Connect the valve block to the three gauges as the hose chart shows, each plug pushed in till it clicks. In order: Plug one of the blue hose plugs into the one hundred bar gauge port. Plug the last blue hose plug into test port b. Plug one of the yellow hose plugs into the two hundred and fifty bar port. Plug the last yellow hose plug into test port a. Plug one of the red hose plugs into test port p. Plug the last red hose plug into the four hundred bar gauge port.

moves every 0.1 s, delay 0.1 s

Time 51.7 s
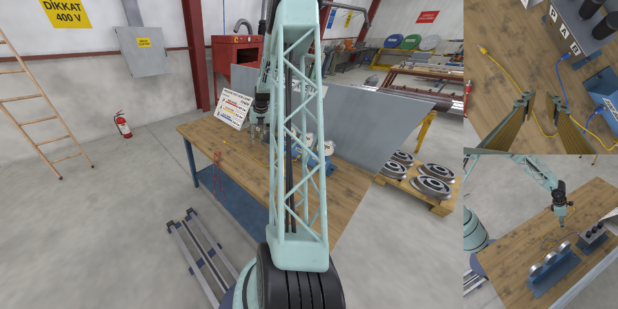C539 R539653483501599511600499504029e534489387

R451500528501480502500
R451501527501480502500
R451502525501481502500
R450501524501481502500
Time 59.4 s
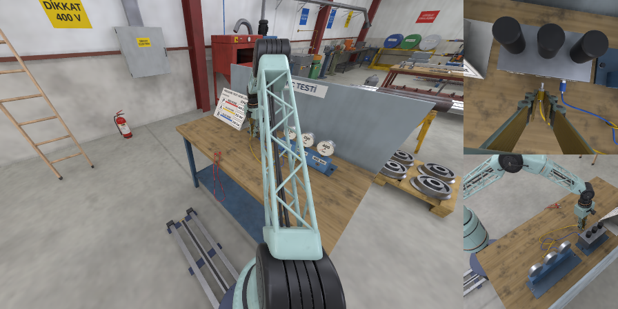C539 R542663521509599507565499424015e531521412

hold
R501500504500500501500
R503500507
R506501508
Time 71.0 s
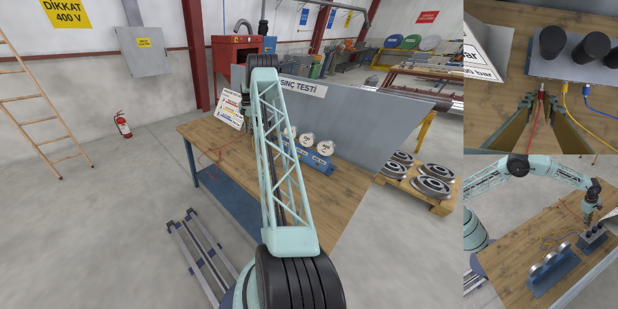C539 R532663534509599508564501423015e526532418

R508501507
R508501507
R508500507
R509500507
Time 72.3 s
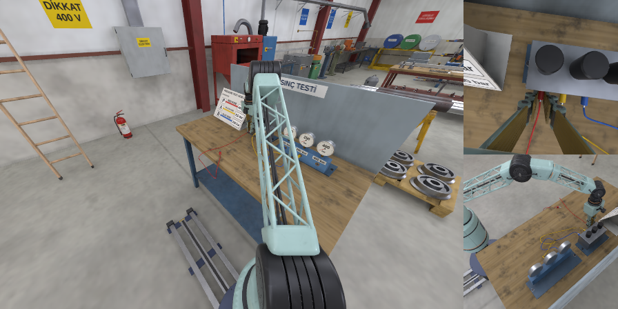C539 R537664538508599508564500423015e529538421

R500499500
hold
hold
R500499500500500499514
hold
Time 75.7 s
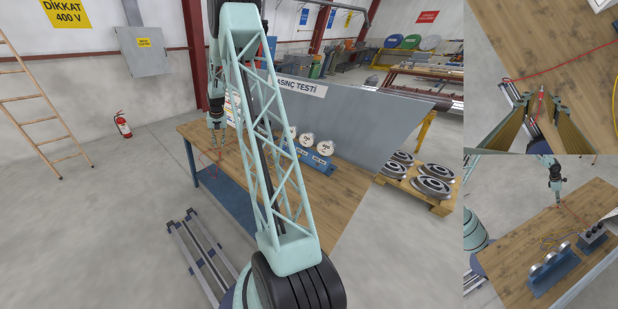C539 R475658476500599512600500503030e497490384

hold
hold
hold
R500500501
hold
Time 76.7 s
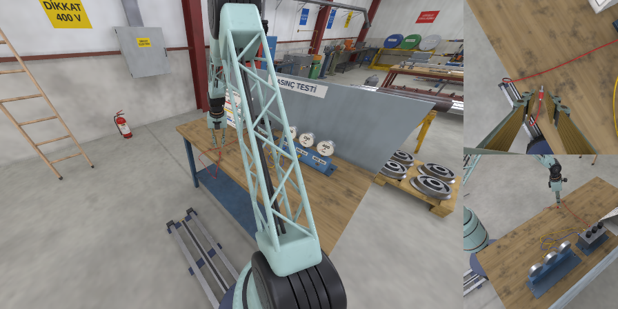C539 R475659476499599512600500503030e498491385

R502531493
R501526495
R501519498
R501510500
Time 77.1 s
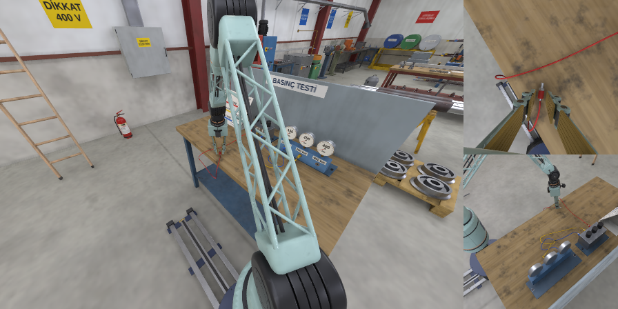C539 R476672474499599512600500502030e496497390

hold
R500501500500500500490
R500501500500500500470
hold
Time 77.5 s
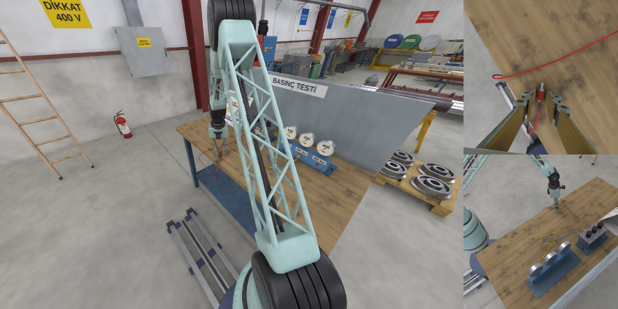C539 R476674474499599512600500502030e496498392

hold
hold
hold
R500498500
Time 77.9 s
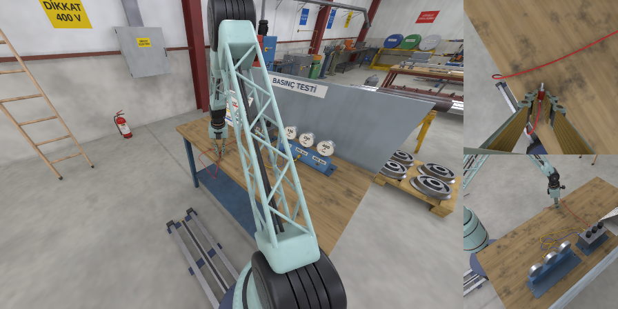C539 R476674474499599512600500502016e496498392

R500489500
R500480500
R500477500
R500481500
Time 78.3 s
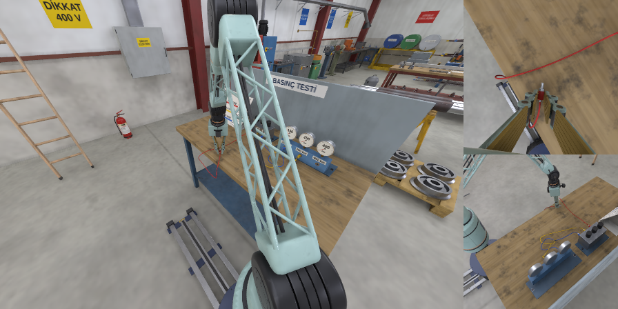C539 R476668474499599512600500502016e497496389

R500489500
hold
hold
hold
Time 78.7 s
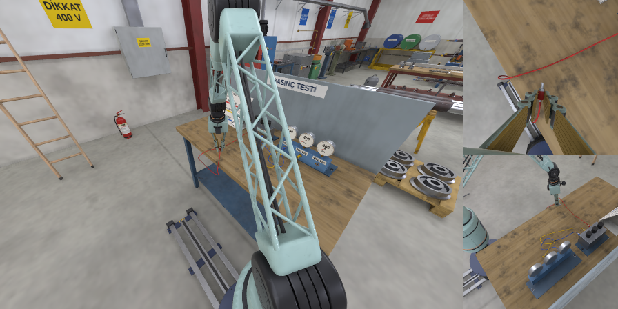C539 R476665474499599512600500502016e497493387

hold
hold
hold
hold
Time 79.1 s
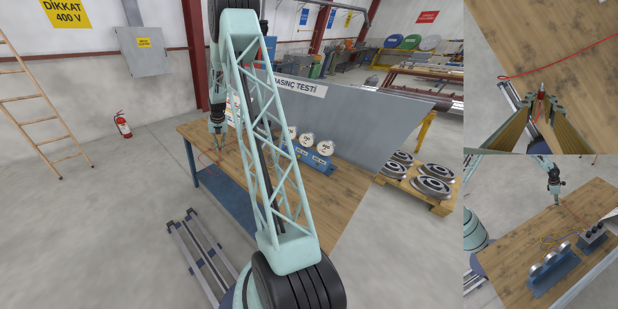C539 R476665474499599512600500502016e497493387

hold
R513497495500502500500
R527494490500505500500
R541491484500507501500
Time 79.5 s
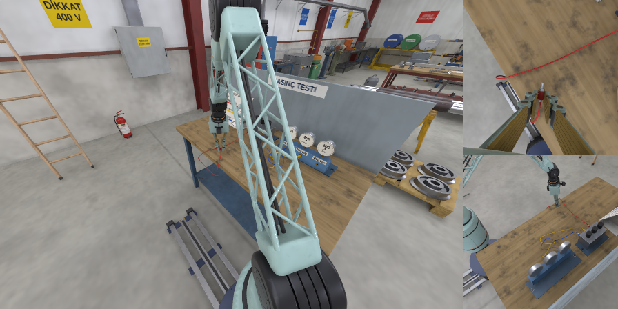C539 R480664472500599512600500500016e498492386

R547491481499509500500
R551491479499510499500
R551492478498510499500
R552492478498509499500
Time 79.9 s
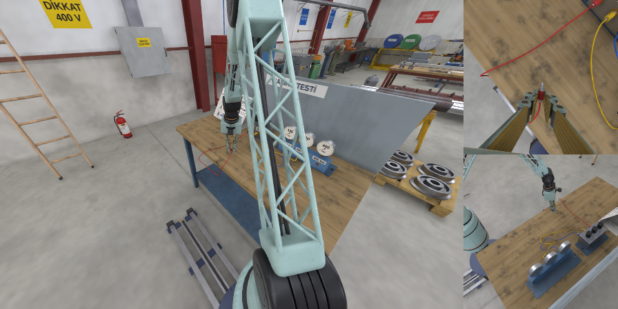C539 R500660464500599513599502487016e510485381

R552493479498509498500
R552494478499509498500
R551496477499509498500
R551498477499509499500
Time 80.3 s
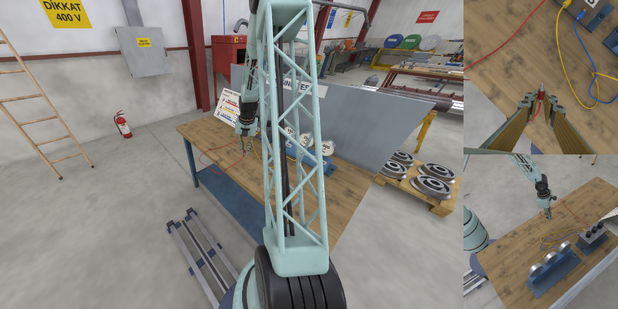C539 R522657455501599513597502474015e522478375

R551500478498509499500
R550501480498508498500
R549501480498508498500
R551501480499508498500
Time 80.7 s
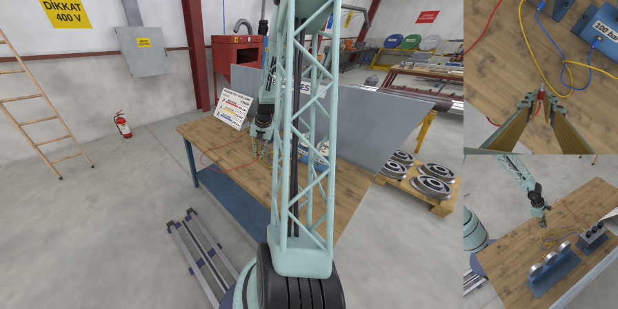C539 R543657445502599512593502462015e535475371

R554501480499508498500
R555501480499508498500
R554501480499508498500
R553500479499509498500
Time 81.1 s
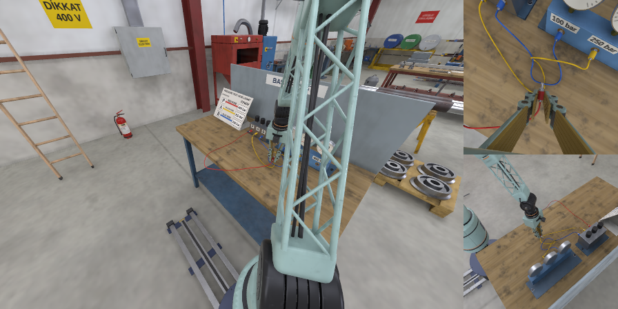C539 R566658436504599511587502451015e548473367

R553499479499509498500
R553499479499508498500
R553500478499508498500
R553501478499509498500
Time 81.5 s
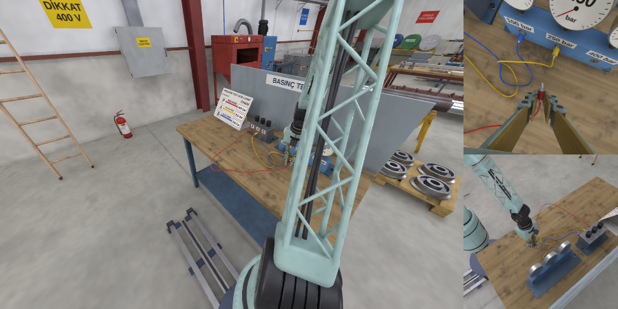C539 R588657427505599511581502441015e561472362

R552501480499509498500
R550503484499508498500
R548505490499509498500
R542509502499509498500
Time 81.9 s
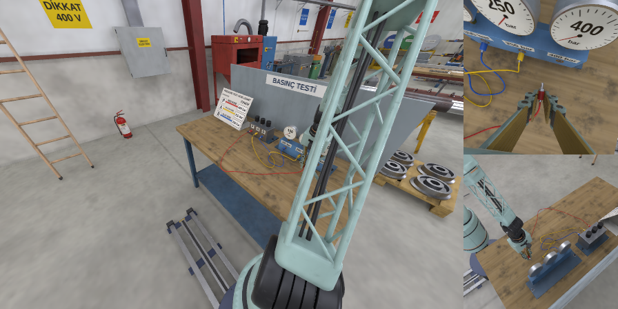C539 R610658419506599510573502431015e573473357

R534511512498508498500
R522511514499505498500
R513507511500503498500
R507504506501502498500
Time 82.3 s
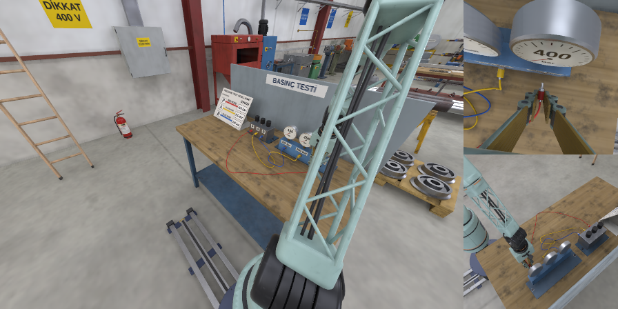C539 R622663423507600507566501424015e582479361

R504502504
R501501502
R500500501
hold
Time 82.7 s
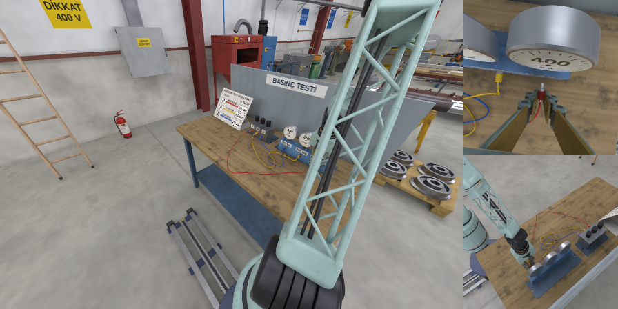C539 R624663424508599508564500424015e583480363

hold
R503500503
R506501506
R507501507500500500500
R508501508
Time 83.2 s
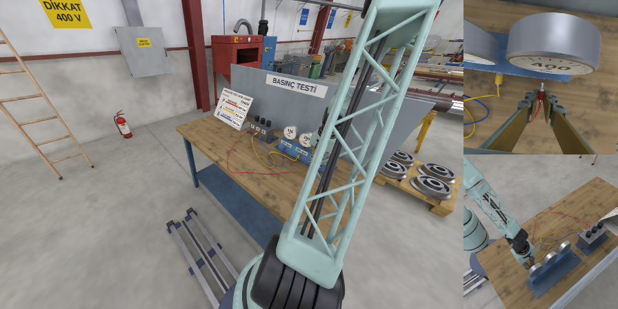C539 R625663426508599507565500424015e584481363

R509500508501500499500
R509500507
R508499507
R508499508
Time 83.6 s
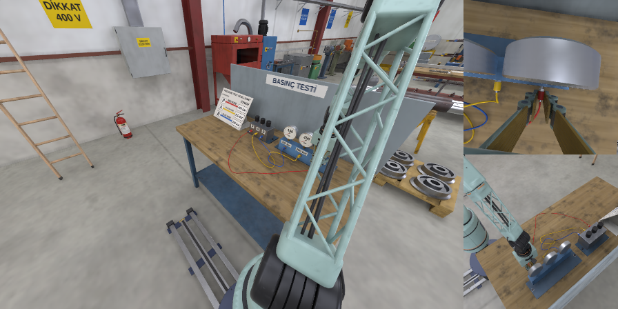C539 R628664428508599507564500424015e585483365

R508500508
R508500507
hold
hold
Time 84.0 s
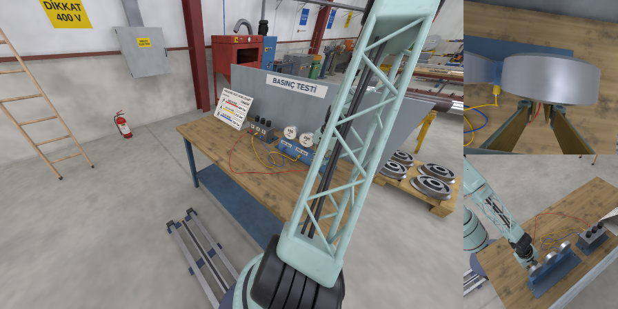C539 R630664430507600507564500424015e587484365

R503500504
R501500503
R500500501
R500499500
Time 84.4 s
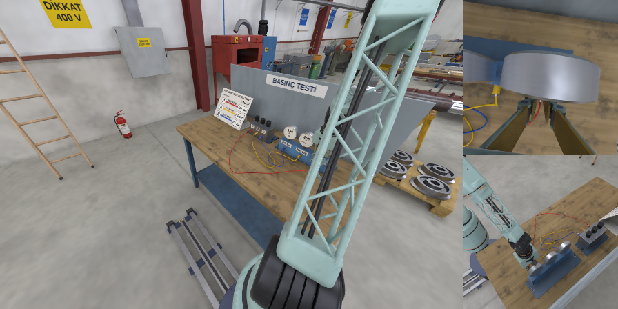C539 R630664430509599507564500424015e586483365

R500499499
hold
hold
R499499499500500500515
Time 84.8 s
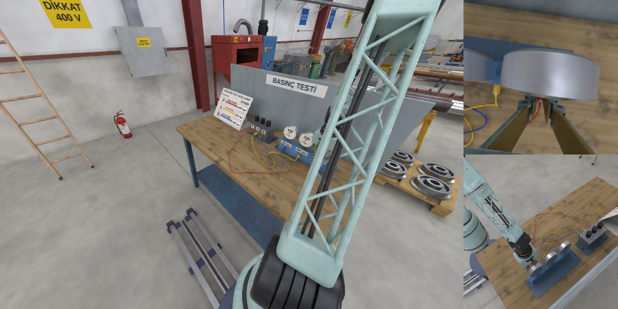C539 R630664429509599508565501424015e586483365

R499499500500500500513
hold
R500500500
hold
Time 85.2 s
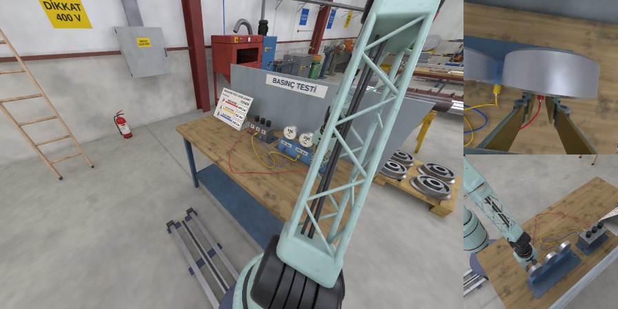C539 R629664429509599508565500424029e586483365

hold
hold
R496487496
R490474491500500500540
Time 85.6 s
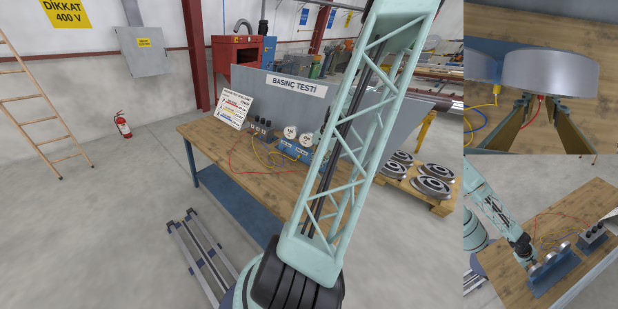C539 R629663429509599508565500424029e586483364

R480465481500500500540
R472466475500500500540
R467467471499500500540
R467468471499500501536
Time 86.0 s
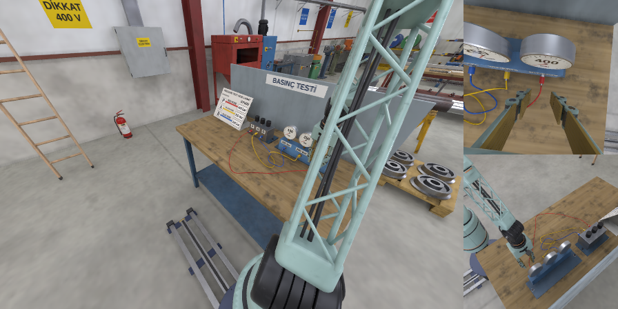C539 R620649421510599509565501424062e577472354

R472474475
R477478479
R484486487
R490492493
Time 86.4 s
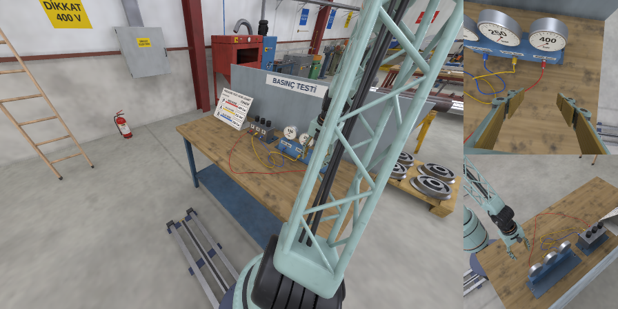C539 R608638411510599510565501424090e566461340

R495496497
R497497499
hold
hold
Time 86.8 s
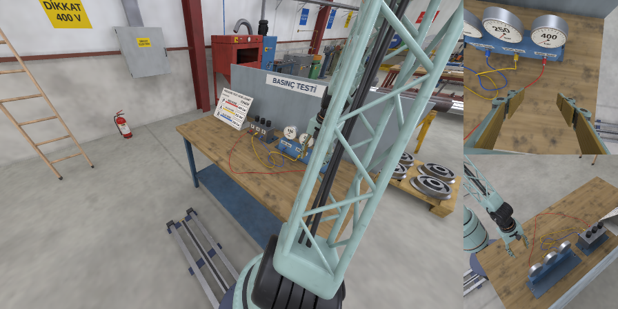C539 R606636409509599508565501424090e564459338

R500500500
hold
hold
hold
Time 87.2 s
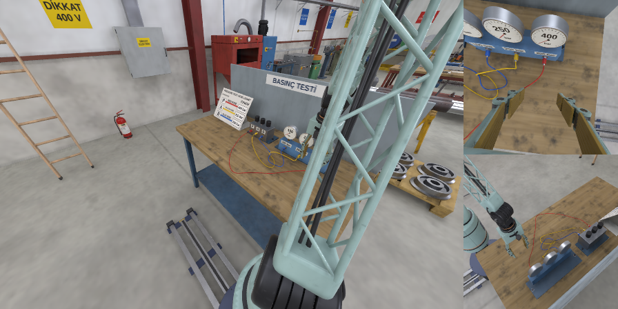C539 R606636409509599508565500424090e564459338

hold
hold
hold
hold
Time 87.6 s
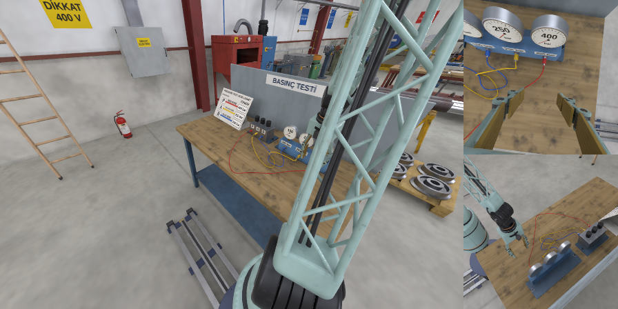C539 R606636409509599508565501424090e564459338

hold
hold
hold
hold
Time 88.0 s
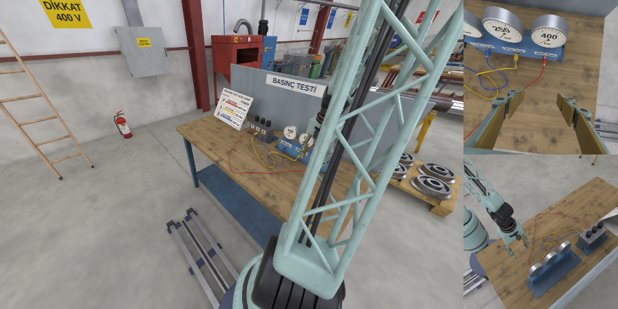C539 R606636409509599508565501424090e564459338

done
